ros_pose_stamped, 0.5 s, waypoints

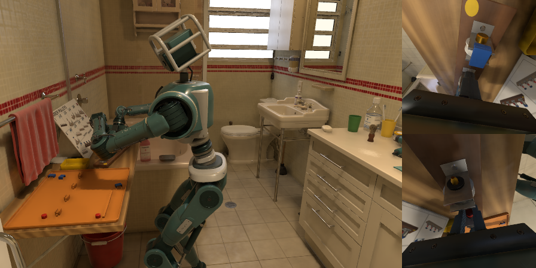R 439 -223 50, 5 57 -82, -100 8 0, 17. L 445 -157 55, -3 -41 -91, 100 -8 0, 0. Base. Camera -86 1221 590, 3 -95 -30, -100 -4 2
right_pose: {position: {x: 0.4391, y: -0.2234, z: 0.0496}, orientation: {x: -0.648, y: 0.700, z: 0.202, w: 0.221}}
right_gripper: {position: 0.0169}
left_pose: {position: {x: 0.4452, y: -0.1565, z: 0.0550}, orientation: {x: 0.719, y: 0.664, z: -0.153, w: 0.141}}
left_gripper: {position: 0.0000}
base: {forward: 0.0000, left: 0.0000, turn_left: 0.000}

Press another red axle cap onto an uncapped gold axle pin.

right_pose: {position: {x: 0.4402, y: -0.2104, z: 0.0489}, orientation: {x: -0.648, y: 0.700, z: 0.203, w: 0.221}}
right_gripper: {position: 0.0081}
left_pose: {position: {x: 0.4449, y: -0.1618, z: 0.0551}, orientation: {x: 0.719, y: 0.664, z: -0.153, w: 0.141}}
